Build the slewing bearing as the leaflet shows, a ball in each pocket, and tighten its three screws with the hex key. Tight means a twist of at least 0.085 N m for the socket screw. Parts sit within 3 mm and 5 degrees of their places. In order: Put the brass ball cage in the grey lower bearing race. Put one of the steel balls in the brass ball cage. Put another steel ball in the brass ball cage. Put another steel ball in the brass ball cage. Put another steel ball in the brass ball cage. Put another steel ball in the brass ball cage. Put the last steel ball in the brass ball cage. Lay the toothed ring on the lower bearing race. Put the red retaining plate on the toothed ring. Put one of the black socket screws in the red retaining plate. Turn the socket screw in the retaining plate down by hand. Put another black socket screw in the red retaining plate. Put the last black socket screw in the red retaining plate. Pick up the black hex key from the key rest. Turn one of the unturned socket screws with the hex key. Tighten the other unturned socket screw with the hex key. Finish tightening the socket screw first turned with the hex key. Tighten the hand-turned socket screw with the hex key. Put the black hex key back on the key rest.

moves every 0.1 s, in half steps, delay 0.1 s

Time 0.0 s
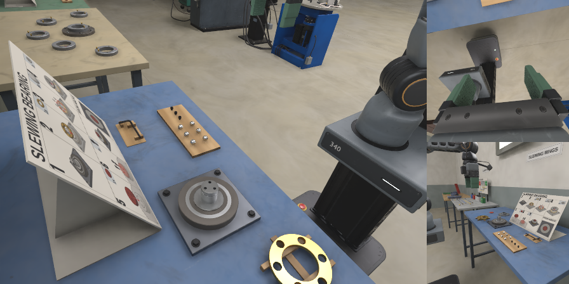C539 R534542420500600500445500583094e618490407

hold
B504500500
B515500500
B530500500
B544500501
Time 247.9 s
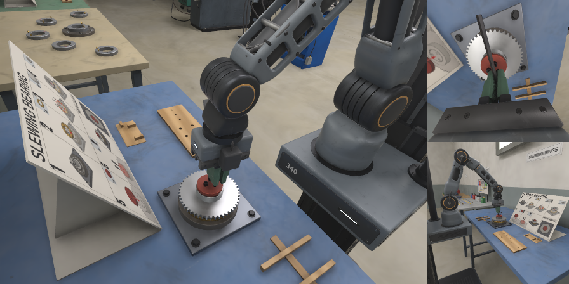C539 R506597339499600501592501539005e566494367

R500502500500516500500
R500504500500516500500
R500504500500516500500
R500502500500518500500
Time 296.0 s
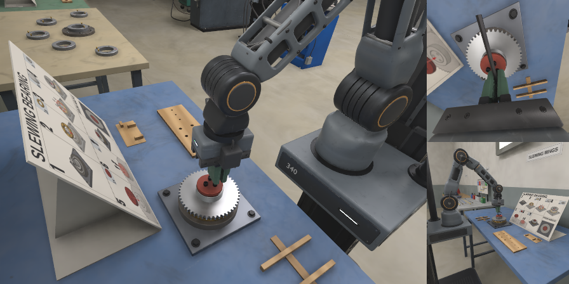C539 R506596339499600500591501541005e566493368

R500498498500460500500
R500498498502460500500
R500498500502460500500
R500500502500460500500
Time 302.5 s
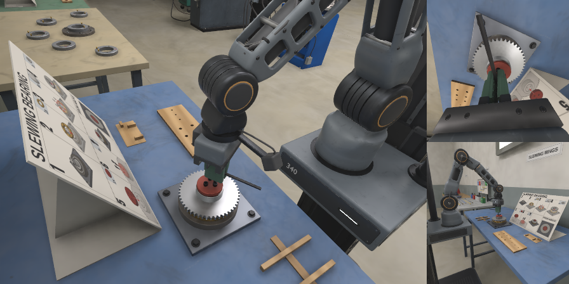C539 R505596340500600501456500410005e566494367

R500504500
R500504500
hold
R500502500
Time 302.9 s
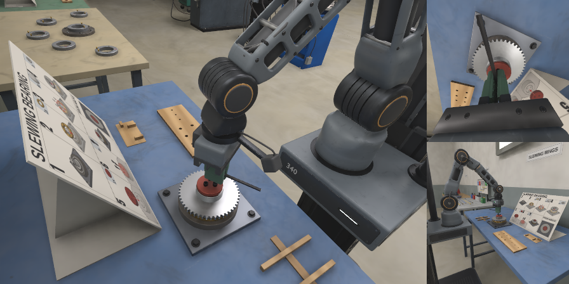C539 R505597339500600501456500410005e565494367

R500504500
hold
R500504500
R500500500
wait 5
R500498500
R500496500
R500494500
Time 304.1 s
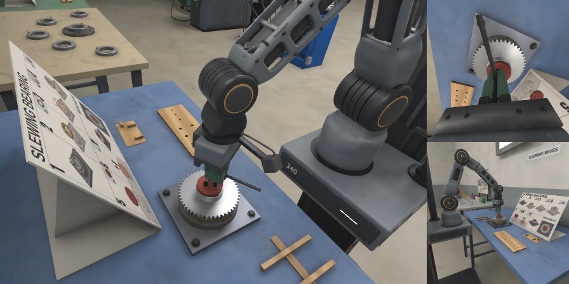C539 R505597339500600501456500410005e565494367

R500494500
hold
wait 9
R500502500
R500504500
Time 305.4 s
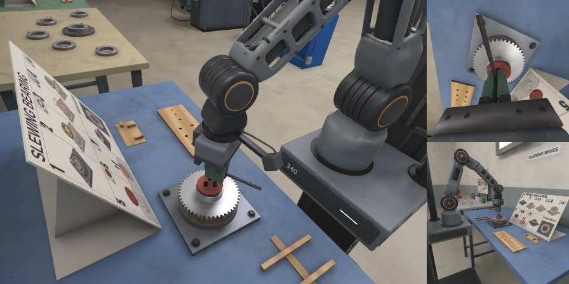C539 R505596339500600501456500410005e566494367

R500506500
R500506500
R500506500
R500504500
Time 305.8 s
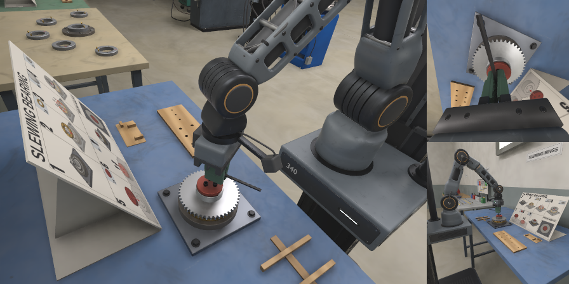C539 R505597339500600501456500410005e565494367

R500506500
R500500500
hold
hold
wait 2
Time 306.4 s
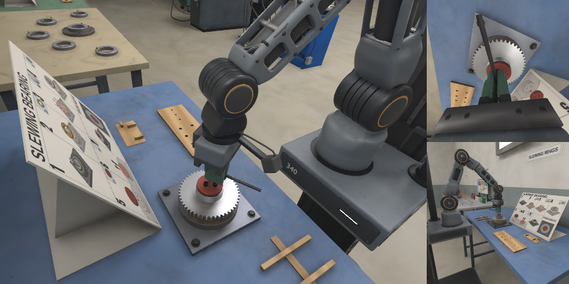C539 R505597339500600501456500410005e565494367

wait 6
R500502500
R500504500
hold
R500504500500504500500
R500504500500510500500
R500504500500514500500
R500504500500516500500
R500504500500518500500
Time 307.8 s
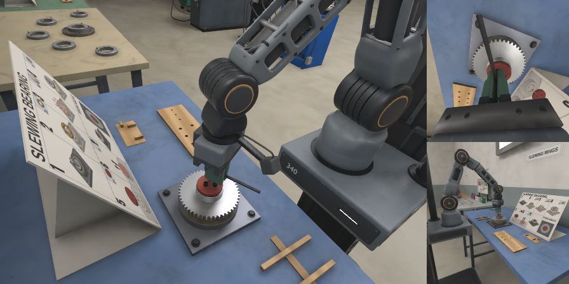C539 R505597339500600501450500413005e565494367

R500504500500518500500
R500504500500518500500
R500504500500516500500
R500502500500516500500
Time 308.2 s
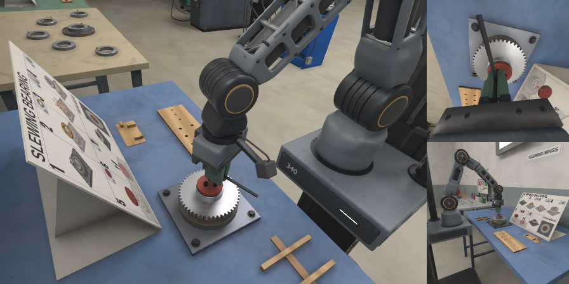C539 R505597339499600501440500420005e565494367

R500504500500518500500
R500504500500518500500
R500504500500516500500
R498504500500516498500
